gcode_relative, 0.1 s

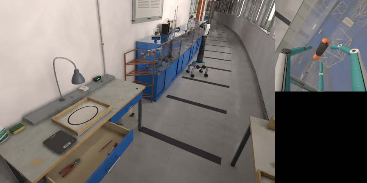R 162 -833 1242, -1 0 -100, 90 -44 -1, 78, tips 0 -45 199, 39 22 199, -40 23 199. Base. Camera 2048 4100 1778, -6 -87 -49, -100 7 1

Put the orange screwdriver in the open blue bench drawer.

G91 G1 X0.9 Y0.1 Z-6.5 A0.0 B0.0 C0.0 S78.7
